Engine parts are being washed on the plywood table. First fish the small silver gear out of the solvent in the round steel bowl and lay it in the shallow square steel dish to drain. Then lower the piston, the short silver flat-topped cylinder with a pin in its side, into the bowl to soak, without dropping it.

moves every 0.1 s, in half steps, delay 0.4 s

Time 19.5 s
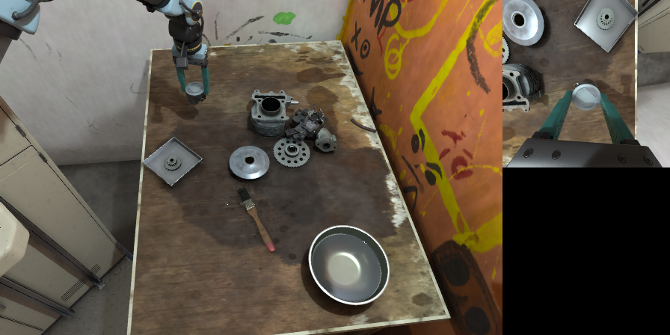C557 R468675425500600500401500516053e429555365

R570496410
R569498412
R567500413
R567498413e530500459
R569498412
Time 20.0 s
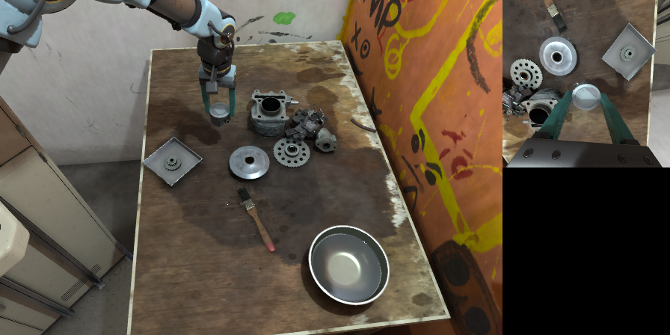C557 R487673401499600500401499516053e439552351

R568498414
R571498413
R569498416
R570498415
R568498415
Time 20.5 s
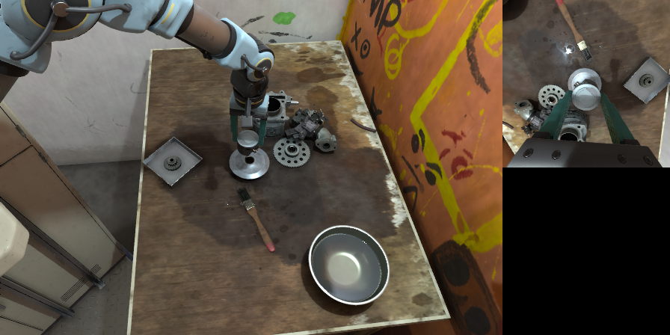C557 R506673377499600500401499516053e448552338

R571498413
R573498409
R571498408
R568498411
R570500415
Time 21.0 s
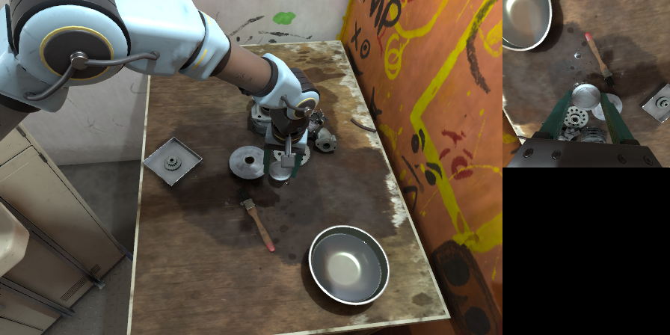C557 R525673355499600500401499516053e457557326

R572502415
R575504415
R573506414
R563516424
R547530439
